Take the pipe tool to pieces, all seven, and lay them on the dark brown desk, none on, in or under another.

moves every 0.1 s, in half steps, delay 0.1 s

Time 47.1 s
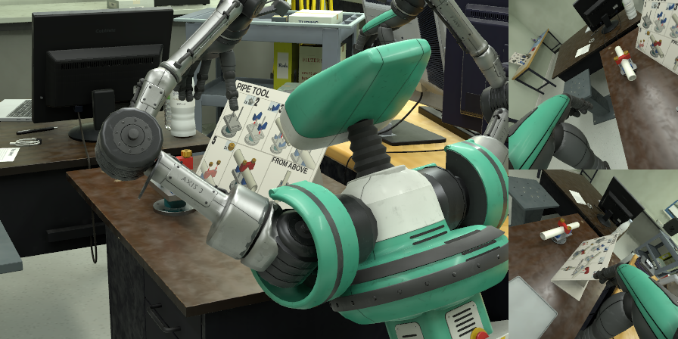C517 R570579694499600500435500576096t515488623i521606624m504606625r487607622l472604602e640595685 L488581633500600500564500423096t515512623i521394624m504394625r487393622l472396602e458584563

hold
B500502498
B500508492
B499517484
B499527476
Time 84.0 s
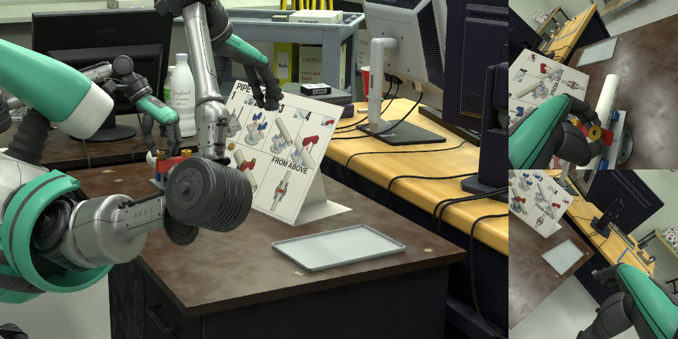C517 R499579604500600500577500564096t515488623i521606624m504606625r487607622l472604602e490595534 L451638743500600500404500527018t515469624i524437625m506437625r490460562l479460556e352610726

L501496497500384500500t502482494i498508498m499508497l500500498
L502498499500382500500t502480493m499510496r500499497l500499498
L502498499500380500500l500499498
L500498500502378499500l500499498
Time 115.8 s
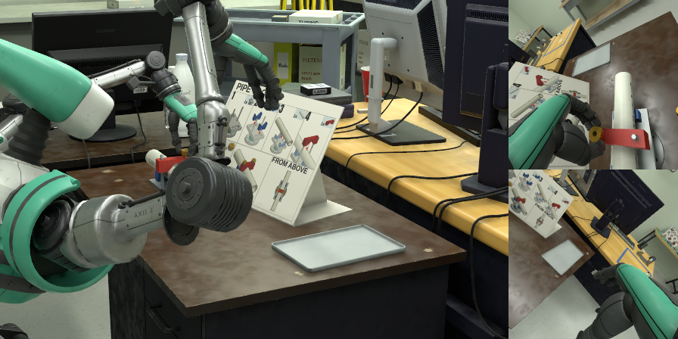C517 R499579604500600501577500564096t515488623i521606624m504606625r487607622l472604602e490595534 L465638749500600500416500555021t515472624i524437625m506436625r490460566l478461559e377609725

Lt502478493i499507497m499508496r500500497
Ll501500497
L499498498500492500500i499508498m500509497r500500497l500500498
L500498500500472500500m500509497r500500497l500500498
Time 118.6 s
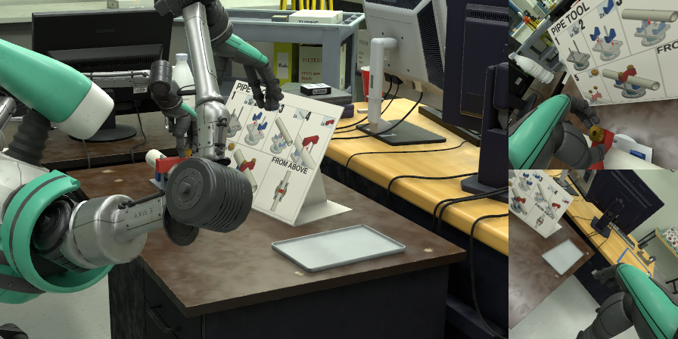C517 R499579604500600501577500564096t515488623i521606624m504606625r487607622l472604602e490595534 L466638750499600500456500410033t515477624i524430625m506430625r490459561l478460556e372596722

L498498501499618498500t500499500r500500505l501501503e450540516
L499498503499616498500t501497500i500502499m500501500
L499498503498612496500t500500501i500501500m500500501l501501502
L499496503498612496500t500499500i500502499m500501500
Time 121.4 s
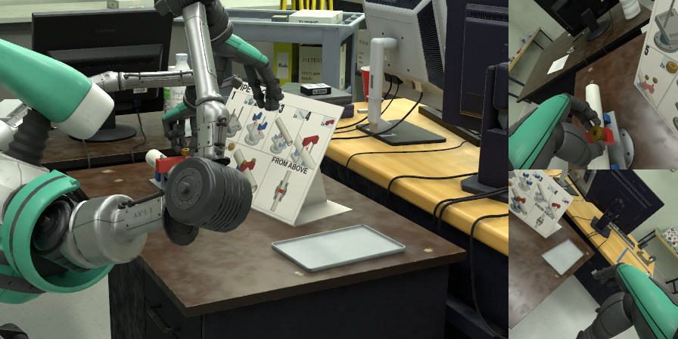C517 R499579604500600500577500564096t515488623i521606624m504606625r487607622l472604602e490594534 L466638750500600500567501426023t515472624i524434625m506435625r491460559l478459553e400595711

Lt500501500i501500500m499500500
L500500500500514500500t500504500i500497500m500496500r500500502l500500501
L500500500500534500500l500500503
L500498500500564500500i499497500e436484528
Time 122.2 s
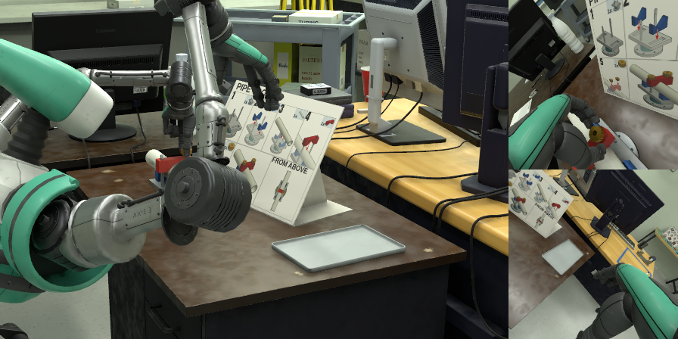C517 R499579604500600501577500564096t515488623i521606624m504606625r487607622l472604602e490594533 L466638750500600500502500400032t515477624i524430625m506429625r491460562l478459557e383593718

L500500500499622498500
L498498501499620498500r499500503l501502502e423538523
L496498502499618498500
L498498501499614498500t500498500i500501500m500501500
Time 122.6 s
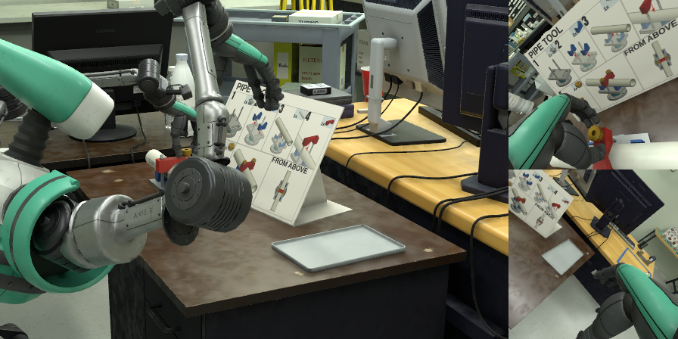C517 R499579604500600501577500564096t515488623i521606624m504606625r487607622l472604602e490594534 L466638749499600500427500431032t515477624i524430625m507429625r490460565l479460559e365599723

L499500503499612498500t501493499i499503499m500503499r500499499l500500499
L499500503499612498500t500499500i499500500m499500500r500499500l500499500
L499500503497612499500t500494499i500503500m500503499r500500499l500500499
L501500502497608499500t500499501m500502501r500500501l500500501
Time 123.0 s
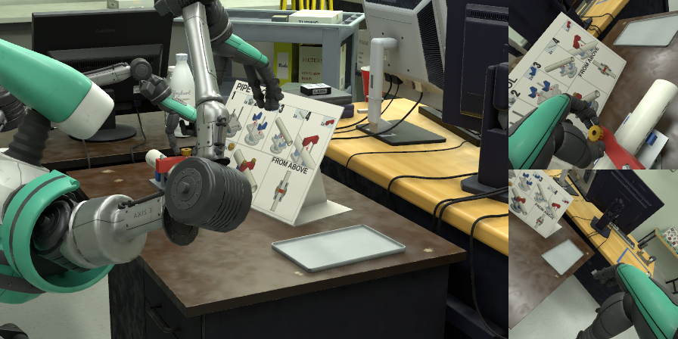C517 R499579604500600501577500564096t515488623i521606624m504606625r487607622l472604602e490594534 L465638749500600501400500502027t515473624i523431625m506431625r490459565l479461559e362606726

L502500499497588499500t500498501i501504501m500504501
L502500499497556499500t500498501i500504501m500503501r500500501
L500498500500506500500t500496500i500505500m500505500e505496498
L500498500500460500500t500495499i499502499m500502499l501500499e460488504
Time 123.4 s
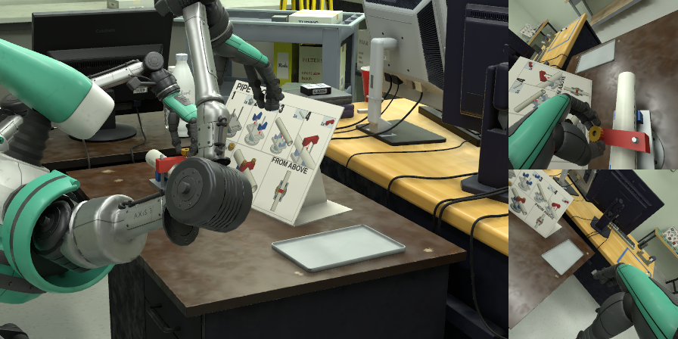C517 R499579604500600500577500564096t515488623i521606624m504606625r487607622l472604602e490594534 L465638750500600500413500549021t515472625i524436626m506435626r490460566l478461560e375610725

L499498498500420500500t501487496i499504498m500505498r500500497l501500497
L499498498500398500500t502480493i499507497m499508496
L499498498500390500500i499508497r500500497
L501498497501388497500i499509497m499509496r500500497l501500497e466464491
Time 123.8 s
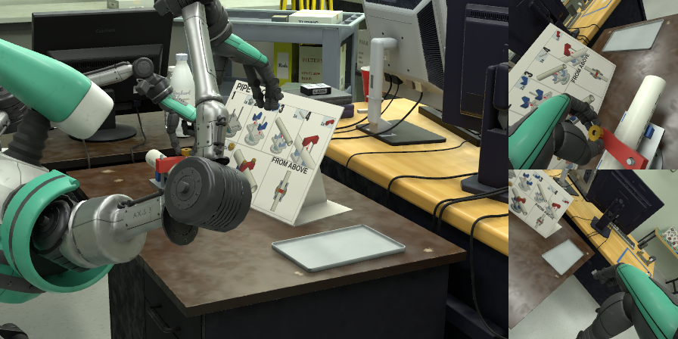C517 R499579604500600500577500564096t515488623i521606624m504606625r487607622l472604602e490594534 L465638749499600500401499488018t515469624i524436625m506436625r490460563l479461557e362607726

L501498497502388499500t503480493i498510497m500510496
L501496497502386499500r500500497
L502496499500382500500r500500497l500500498
L502496499500380500500e571456477
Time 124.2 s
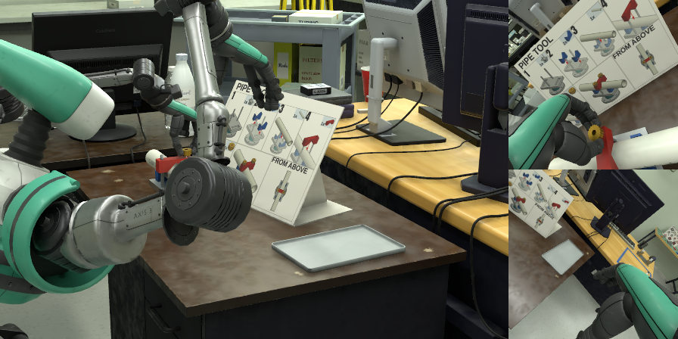C517 R499579604500600500577500564096t515488623i521606624m504606625r487607622l472604602e490595534 L465638749500600500430500429018t515469624i524436625m506436625r490460560l479461555e362601724

L502496499501378502500r500499497l500500498
L502496499501378502500
L502496499501378502500e615482458
L500496500501380502500t503483495i499509498m500508497l500499499
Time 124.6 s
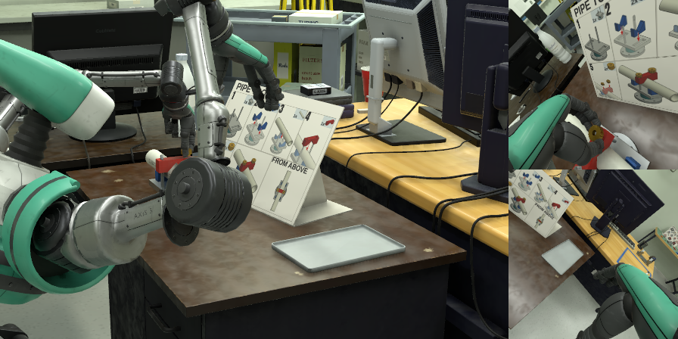C517 R499579604500600500577500564096t515488623i521606624m504606625r487607622l472604602e490595534 L466638750501600500505500400018t515469624i524437625m506436625r490459557l479461552e378594720

L500496500502398504500t501493498i500503499m500503499
L500498500501424502500t500499500i500499500m500499500l500500501
L499498498499472503500t500501500r500500501l500501501
L497498499499520503500t501501500i500498500m500499500e483492505
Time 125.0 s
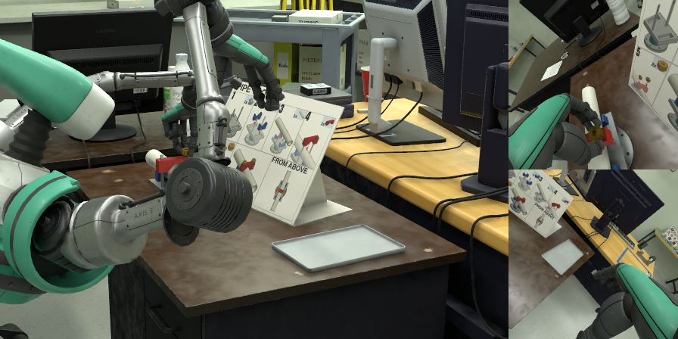C517 R499579604500600500577500564096t515488623i521606624m504606625r487607622l472604602e490594534 L466638750500600501563500422021t514471624i524435625m506435625r490459557l478460553e398595712

L497498499498568501500t501502500i500498500m500498500
L498498501500598500500t501504500i500495500m500496500e406486539
L497500499500616500500t500506500m500495500r500500502l500500503
L497500499500620500500r500502503e386510539
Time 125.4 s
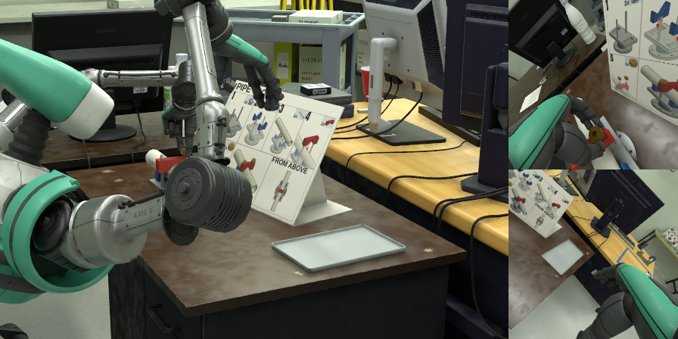C517 R499579604500600501577500564096t515488623i521606624m504606625r487607622l472604602e490594534 L466638750500600501519501402027t515474624i524432625m506432625r490459558l478461553e388593716

L497500499498622501500t500502500r500501506
L499496498499622498500i500499500l501500502
L498500501499620498500e425542522
L498500501499618498500i500501500m500501500r500499503l501500504
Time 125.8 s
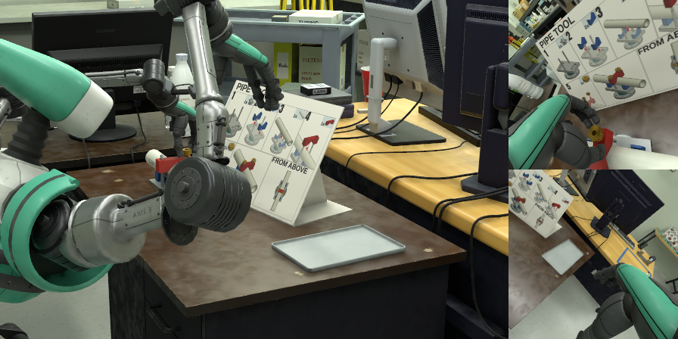C517 R499579604500600501577500564096t515488623i521606624m504606625r487607622l472604602e490594533 L466638749500600500440500420033t515477624i524430625m506429625r490461564l479461556e368597723

L499498503499614498500i500501500r500500502l500500502
L499496503499612498500r500500501l500500502
L497498503497612499500t500498500
L499500503498614501500t501491498i499503499m500503499r500499499l500500499
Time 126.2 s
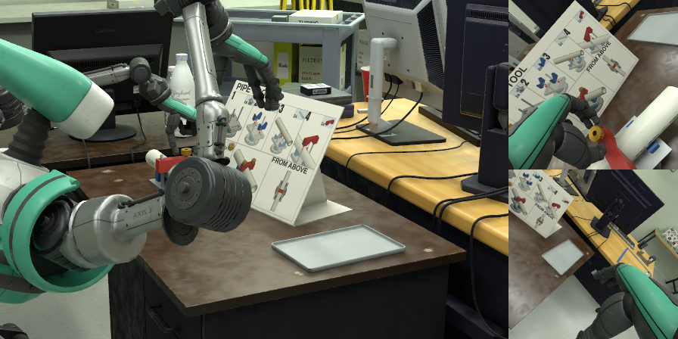C517 R499579604500600501577500564096t515488623i521606624m504606625r487607622l472604602e490594534 L465637749500600501401500486032t515477624i524430625m506430625r490460566l479461559e361605726

L501500502497604499500t500495500i500504500m500505500r500499500l500500501
L502500499497584499500t500496500
L501500497497556499500t500502501i500502501m500504501l500500501
L501498497499528498500t500503500i500504500m500504500
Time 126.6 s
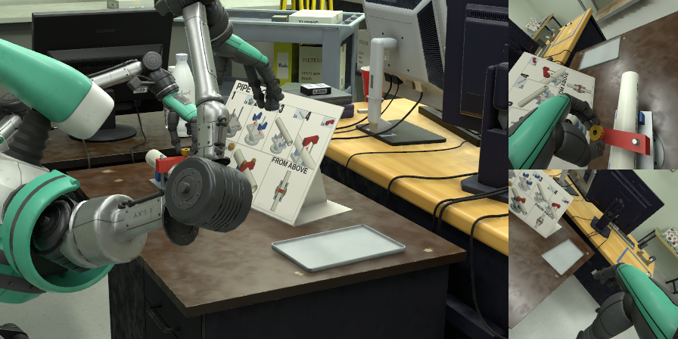C517 R499579604500600500577500564096t515488623i521606624m504606625r487607622l472604602e490594534 L465638750500600500415500552022t515472624i524434625m506435625r490459566l479461560e377610725

L500498500500508500500t500498500i500501500m500501500
Lt501490498i500503499m500503498r500500498l500500498
Lr500500497l501500497
Lt501489497i499504499m500504498
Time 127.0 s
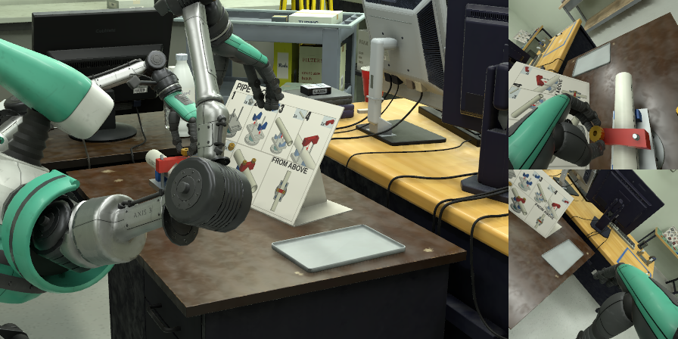C517 R499579604500600501577500564096t515488623i521606624m504606625r487607622l472604602e490594534 L465638750500600500417500555020t515471624i524436625m506436625r490459565l478461559e378610725

Lt501488497i499505499m500505498r499500497l501499497
L499498498t501487496i499506498m500506498r499500497
Lt501486496i499508498m500508498l500500498
Lt501485496r500500497l500500498
Lm500508497l500500498
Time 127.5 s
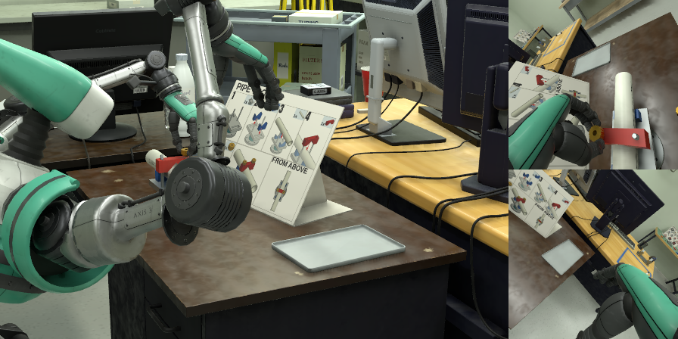C517 R499579604500600500577500564096t515488623i521606624m504606625r487607622l472604602e490594534 L465638750500600500417500555018t515470624i524436625m506437625r490459561l479460555e378610725

Lt501484495r500499497l500499498
Ll500499498
L499498498500498500500t501483495r500499498l500499498e496492500
L499498498500480500500i499508498r500499498
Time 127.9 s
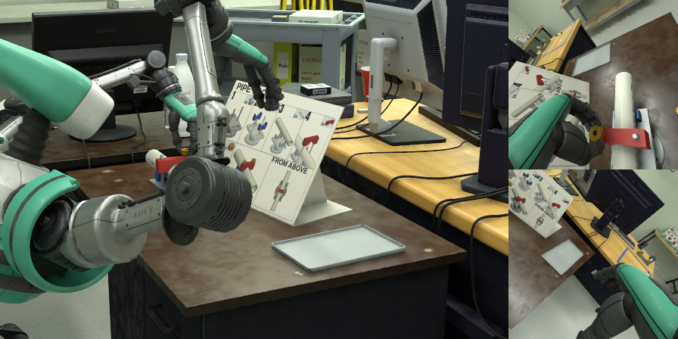C517 R499579604500600500577500564096t515488623i521606624m504606625r487607622l472604602e490594534 L465638750500600500416500555018t515470624i524437625m506437625r490459558l478459552e378610725

L499496498500458500500t501481494m500509497l500499499
L499496498500428500500t502480493i498509497m499509496r500499499
L499498498502404499500r500499499e426482506
L499498498502388499500i498508497
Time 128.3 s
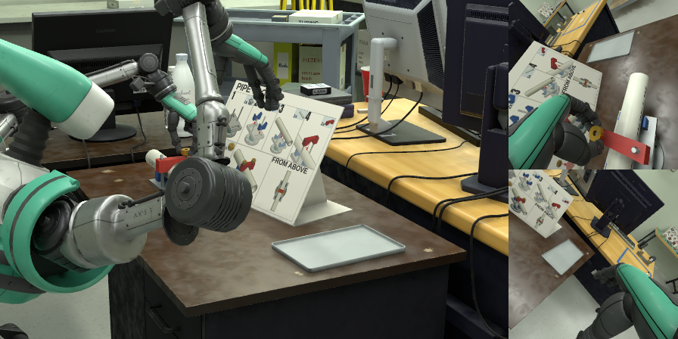C517 R499579604500600500577500564096t515488623i521606624m504606625r487607622l472604602e490594534 L465638750500600500403500523018t514470624i524437625m506437625r490458556l478458551e370609726

L499496498501384497500i499509497
L500498500499384498500e487464490
L502498499500384500500
L502498499500382500500
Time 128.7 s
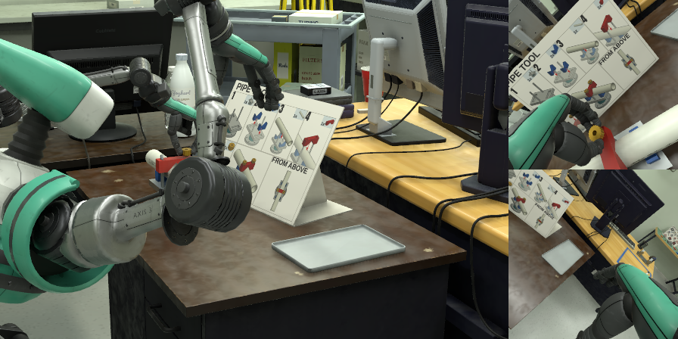C517 R499579604500600500577500564096t515488623i521606624m504606625r487607622l472604602e490594534 L465638749500600500415500447017t514469624i524437625m505437625r490457556l478458551e361604725

L502498499500380500500e567456479
L500498500501380502500
L500498500501378502500
L501498502501376502500e616482460
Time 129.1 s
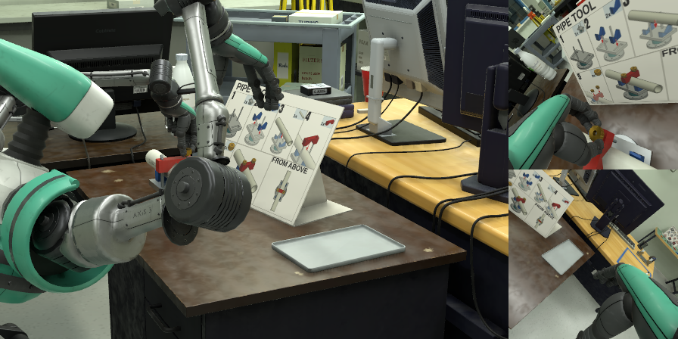C517 R499579604500600500577500564096t515488623i521606624m504606625r487607622l472604602e490594534 L466637750501600500480500402017t514469624i524437625m505437625r490457556l478458551e372595722

L501498502501376502500t504481494
L500498500499394503500t502491498i499504499m500504499
L499498498499418503500t500499500i500499500m500499500
L498498496499462503500t500501500i500498500m500499500
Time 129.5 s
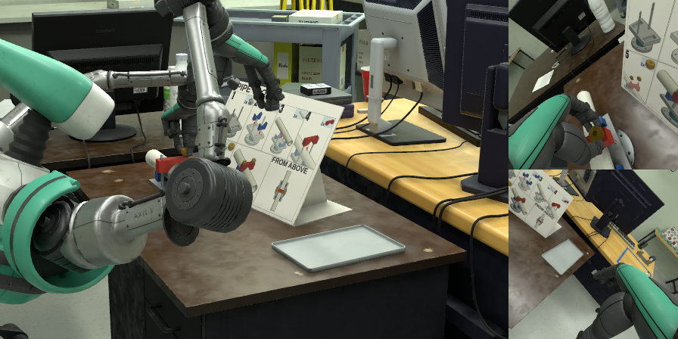C517 R499579604500600500577500564096t515488623i521606624m504606625r487607622l472604602e490594534 L466637750501600501554500416018t514470624i524437625m505437625r490457556l478458551e393594714

L499500498499510503500t501501500i500498500m500498500e493492499
L498498501498560501500t501502500i500498500m500498500
L498498501500594500500t501503500i500497500m500497500
L497500499500614500500t500506500i500495500m500495500r500502503l500500502e395498544
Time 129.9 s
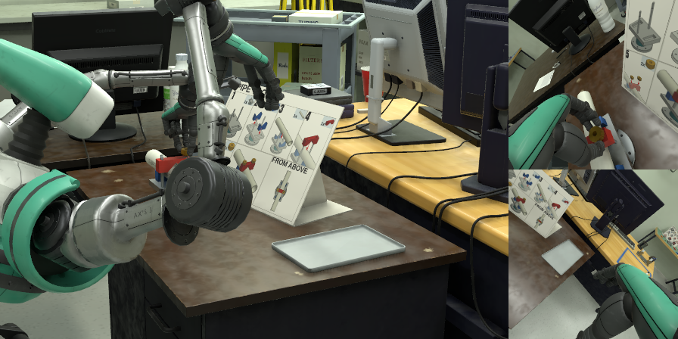C517 R499579604500600501577500564096t515488623i521606624m504606625r487607622l472604602e490594534 L466637750500600501532500405024t514473624i524434625m505434625r490457556l478458551e389593716

L499500498500620500500t500505500m501496500r500502506l501502505
L499498498498622501500i499497500r500501505l500501503e395524535
L498498496500622500500t501501500r500501503l501502505
L497498497499620498500m500499500r500500502l501501504e420536522
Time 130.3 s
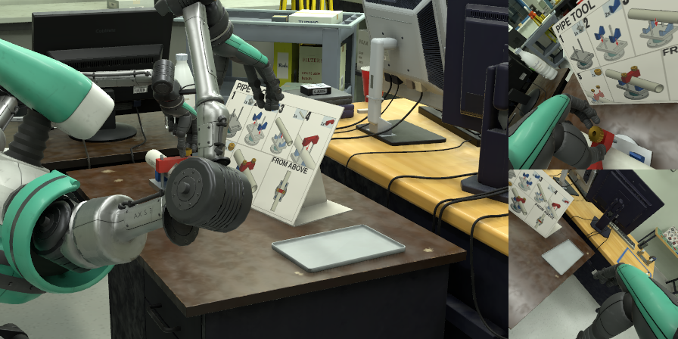C517 R499579604500600501577500564096t515488623i521606624m504606625r487607622l472604602e490595534 L466637750499600500461500408033t514478624i524430625m506430625r490459561l478460555e373595721

L497500499499618498500r500500502
L499498503497614499500t500499500m500501500r500500504l500500502
L499500503497612499500i500501500m500501500r500501503
L498500505499612498500i500499500m501500500r500500503l500500501e521530508
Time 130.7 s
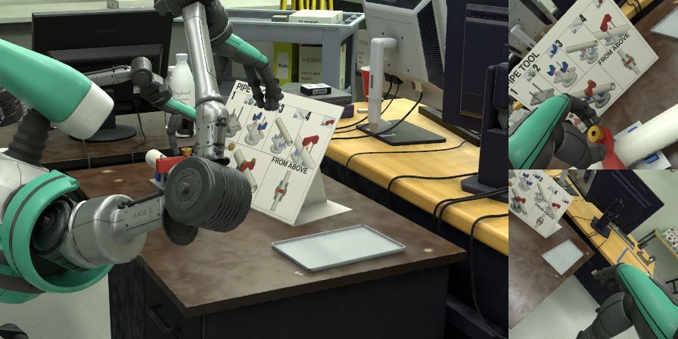C517 R499579604500600501577500564096t515488623i521606624m504606625r487607622l472604602e490594534 L465637749499600500407499464033t515477624i523430625m506430625r490460564l479461559e361603725

L499500503499614498500t500494499i500502500m500502499r500500501
L501498502497608499500t500497500m500503500
L502500499497588499500t500496500i500504500m500505500
L502500499497556499500t500497500i500504500
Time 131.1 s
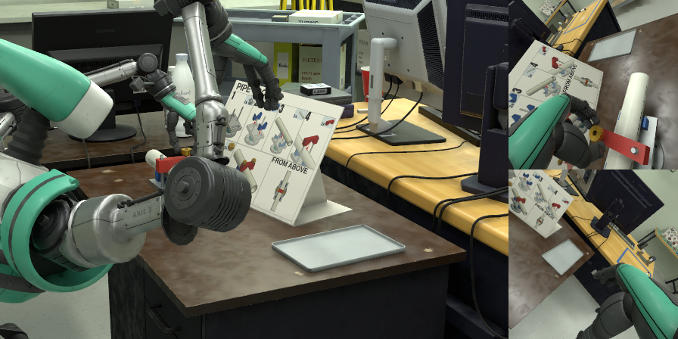C517 R499579604500600500577500564096t515488623i521606624m504606625r487607622l472604602e490594534 L465637750500600500409500542026t515473624i523432625m506433625r490460566l479461560e373609726

L499498498499508498500t500496500i500504500m500504500
L497498499500460500500t500501500i500504500m500504500e457494506
L497498499500420500500t500499500i500502500m500501500
L500498500500396500500t501493498i500502499m500503498r500500499l500500499e425476503
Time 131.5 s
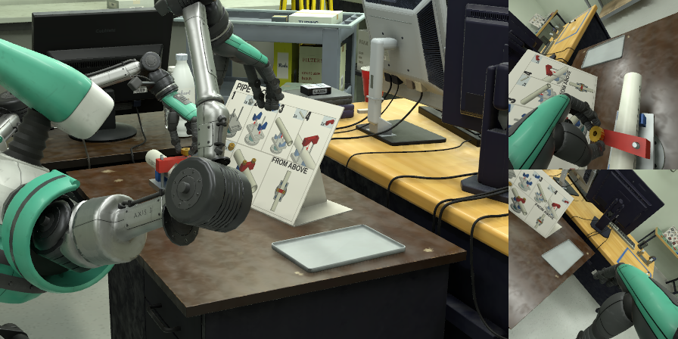C517 R499579604500600500577500564096t515488623i521606624m504606625r487607622l472604602e490594534 L465637750500600500406500534022t515472624i524436625m507435626r490460566l479461560e372609726

L500494500500386500500t502484496i499505498m499507497r500500497l500500497
L499492498500384500500t502479493i499508497m499510496l501500497
L501496497501384497500r500500497e495462489
L501496497502384499500i499510497m500510496r500500497l501499498
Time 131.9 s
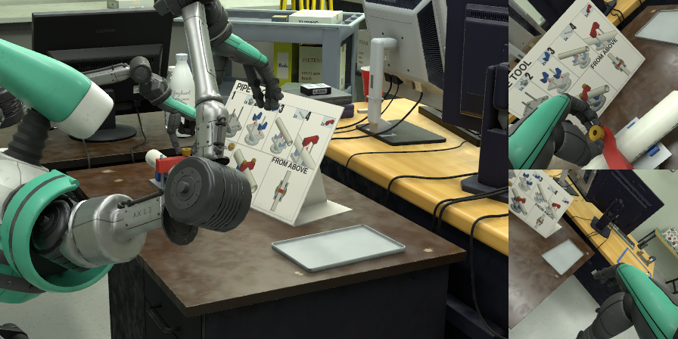C517 R499579604500600500577500564096t515488623i521606624m504606625r487607622l472604602e490594534 L465637750499600499409499459018t514469624i524436625m506436625r490460563l479461557e361604725

L501494497502382499500t503482494l501500498
L501494497503380501500r500500497l500500498e575454476
L502494499503378501500r500500497l500500498
L502494499503376501500e608466461
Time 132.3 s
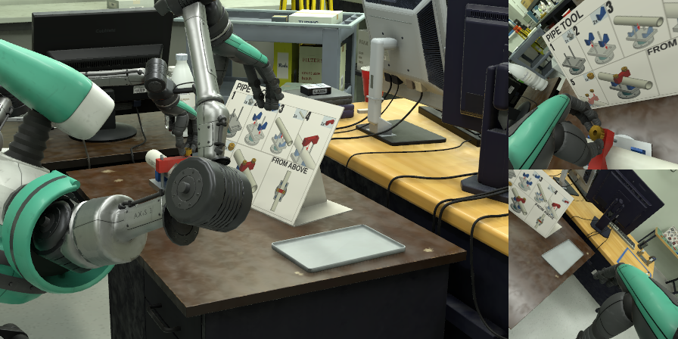C517 R499579604500600500577500564096t515488623i521606624m504606625r487607622l472604602e490594534 L465637750500600500466500406018t514469624i524436625m506436625r491460560l479460555e369596722

L504496498503376501500r500499497l500499498
L504494498503380501500t502485495i498507498m499508497r500499499
L502494499503400501500t501494498i499503499m500503499r499500500l501500500e600508454
L501494497501426502500t501500500i500499500m500499500r500501501l500501501
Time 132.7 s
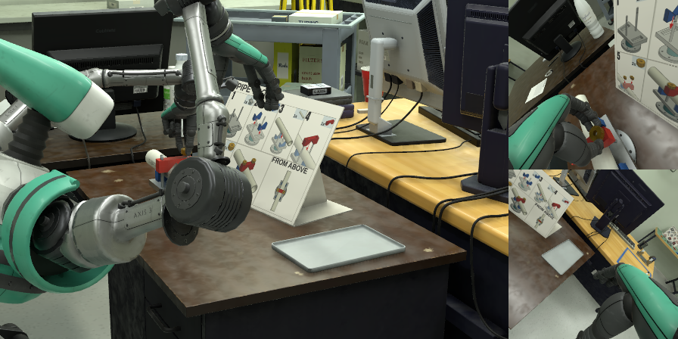C517 R499579604500600500577500564096t515488623i521606624m504606625r487607622l472604602e490594534 L466637750500600500546500411018t514469624i524437625m506436625r491459558l479459552e390593715

L501494497500460500500t501501500
L499496498500484500500t501502500i500498500m500499500
Lt500503500i500498500m500499499
L499498498
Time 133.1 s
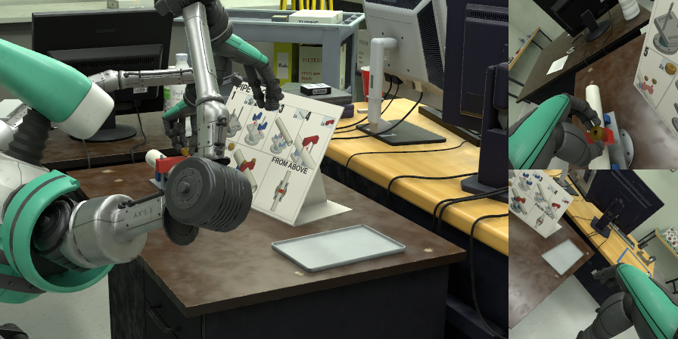C517 R499579604500600500577500564096t515488623i521606624m504606625r487607622l472604602e490594534 L466637750500600500567500425023t514472624i524434625m506434625r491460559l478460553e400594710

hold
L500500500500510500500t500503500i500497500m500497500r500500502l500500501
L498498501500528500500t501504500i500496500l501501502
L498498501500556500500m500497501r500499504l501501503
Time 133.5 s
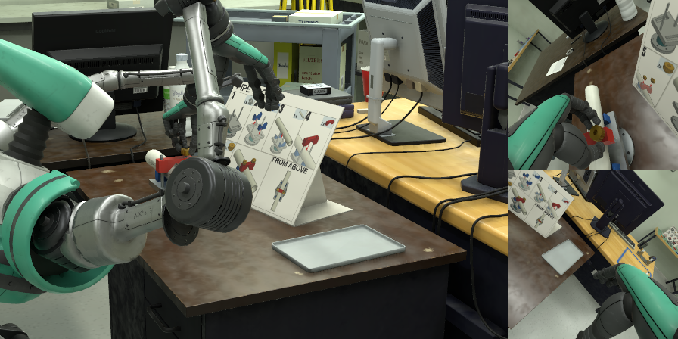C517 R499579604500600500577500564096t515488623i521606624m504606625r487607622l472604602e490594534 L466637750500600500563500422028t514474624i524432625m506432624r491460559l478461554e400594710

L496498502500588500500t501502501i499499501r499499504e411482537
L496500500500612500500l500500502
L496500500499620498500r500500502l500500502
L498500501499620498500r500500502e391524540
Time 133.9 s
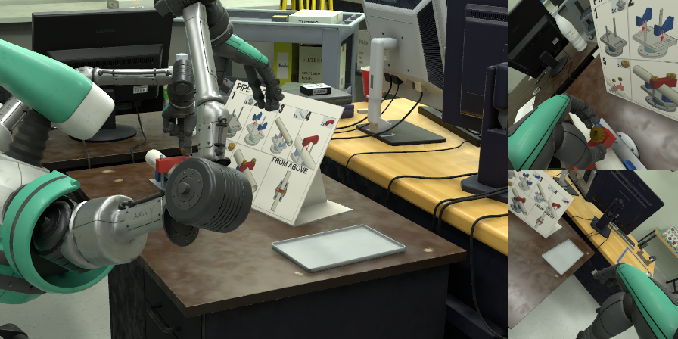C517 R499579604500600501577500564096t515488623i521606624m504606625r487607622l472604602e490595534 L466637750499600501506501400033t515477624i524429626m506430625r490460564l479461557e384592717

L498500501499620498500r500500502l500500502
L499500498499620498500e416536524
L498502501499618498500
L499500503499616498500t500499500
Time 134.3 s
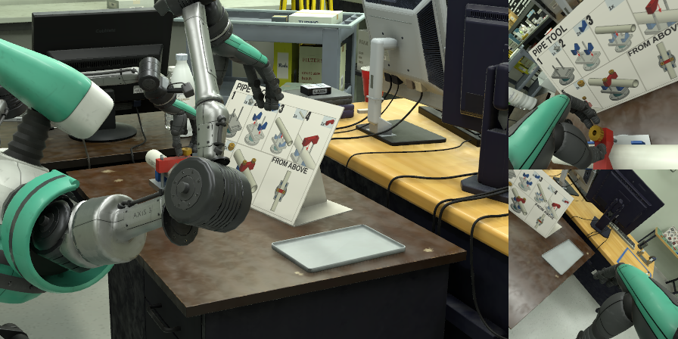C517 R499579604500600501577500564096t515488623i521606624m504606625r487607622l472604602e490594534 L465637749499600500430500428032t515477625i523430626m506430625r490460566l479461559e365598723

L499500503499612498500
L499500503499610498500t500498500i500502500m500501500
L499500503497612499500m500502500
L499500503497612499500t500497500i500504500m500503500
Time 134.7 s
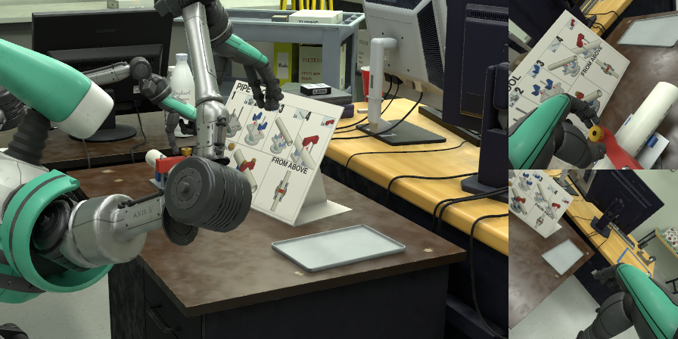C517 R499579604500600501577500564096t515488623i521606624m504606625r487607622l472604602e490594534 L465637749500600501400500497031t515476625i523431626m506430625r490460566l479461559e362606726

L500500500497594499500t500495500i500507500m500505500
L501500497499568498500t500495500m500505500
Lt500495500m500505500
L499500498500504500500t500495499i500503499m500501499
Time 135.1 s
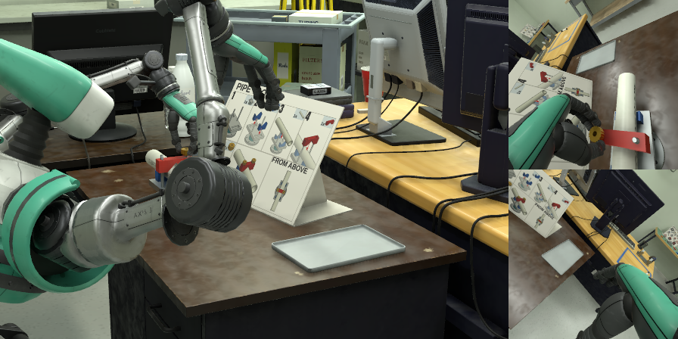C517 R499579604500600500577500564096t515488623i521606624m504606625r487607622l472604602e490594534 L465637750501600500415501553021t515472625i524437626m506435626r490460566l479461559e377610725

L498496501499482503500t501487496i499506498m500504498r500500498l501499498e483492501
L500496500501466502500t501481493i499509496m500507496r500500497
L500494500500434500500l501499497
L500494500500402500500t502482494i498510497m499509497r500500497e423480503
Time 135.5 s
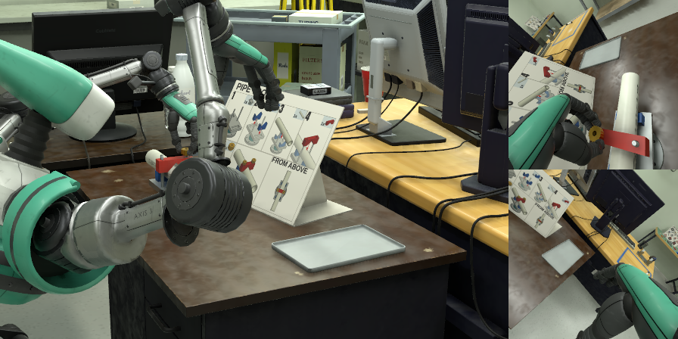C517 R499579604500600500577500564096t515488623i521606624m504606625r487607622l472604602e490595534 L465637750499600500408499539018t515470624i524438625m507436625r490459564l479461557e374609726

L500494500501384497500t502481494i498509497m499508497r500500497l500500498
L501492497501384497500i498510497l500500498
L501494497499384498500r500500497l500500498
L501494497500384500500t503482494l500499498e516458486
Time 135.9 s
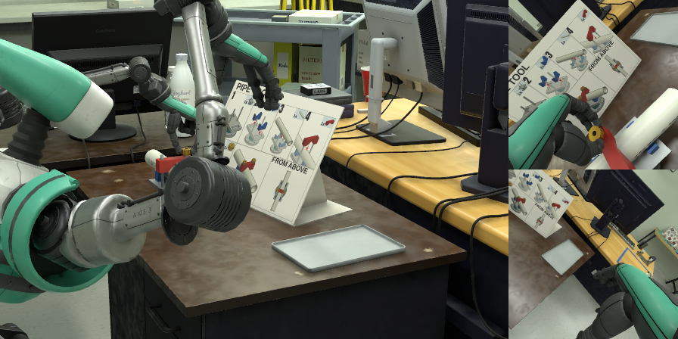C517 R499579604500600501577500564096t515488623i521606624m504606625r487607622l472604602e490594534 L465637749500600500407500464018t514469624i524437625m506435625r490460561l479460555e361605725

L501494497500382500500
L499494498500380500500r500499497l500499498e566452477
L499496498501378502500
L499494498501378502500
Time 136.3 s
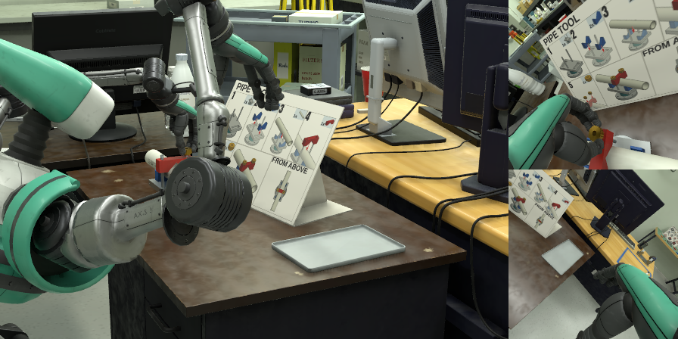C517 R499579604500600500577500564096t515488623i521606624m504606625r487607622l472604602e490594534 L466637750501600500461500408018t515469624i524437625m506435625r490459558l478459552e368597723

L499494498501378502500r500499499l500499499e615478458
L499494498501378502500
L498492496501394502500
L498492496499418503500r499499499
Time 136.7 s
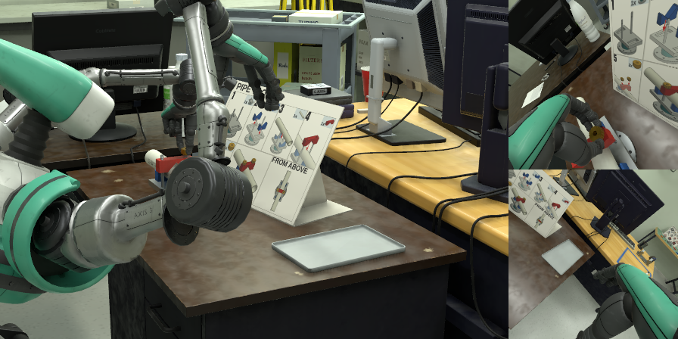C517 R499579604500600500577500564096t515488623i521606624m504606625r487607622l472604602e490594534 L466637750501600501542500409018t515469624i524437625m506436625r490458556l478458551e388593716

L498492496499452503500
hold
L499502498500496500500
hold
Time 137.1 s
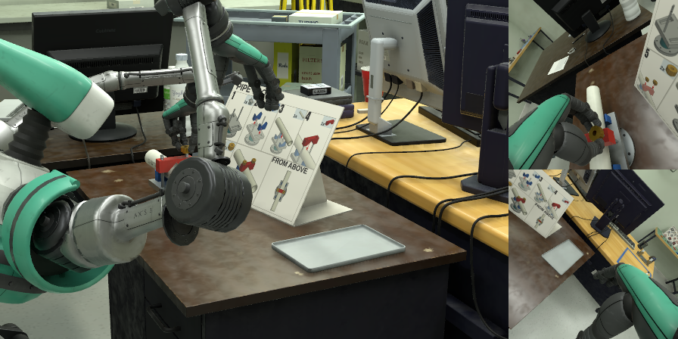C517 R499579604500600500577500564096t515488623i521606624m504606625r487607622l472604602e490594534 L466636750500600501567501426018t515469624i524437625m506436625r489457556l478458551e400595710

hold
L499486498
L497472497
L484452494500508500500e479468496
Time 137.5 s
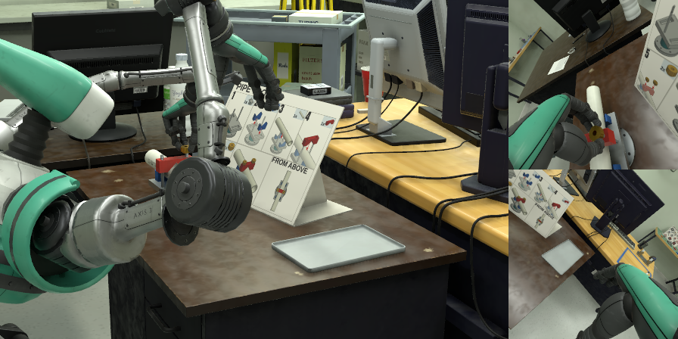C517 R499579604500600500577500564096t515488623i521606624m504606625r487607622l472604602e490594534 L466635750500600500567500426018t515469624i524437625m506436625r489457556l478458551e400595710

L464442488500514500500e451460508
L433448477500520500500
L409468466500522500500
L398500466500524500500
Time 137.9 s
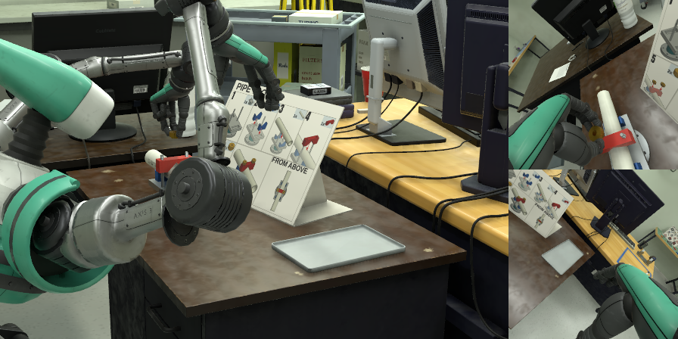C517 R499579604500600501577500564096t515488623i521606624m504606625r487607622l472604602e490594534 L457625746500600501559501419018t515469624i524437625m506436625r489457556l478458551e391589712

L403530468498524501500e381510537
L419564475498524501500e400526531
L436586478499522503500e417536526
L454604485499522503500e438546523
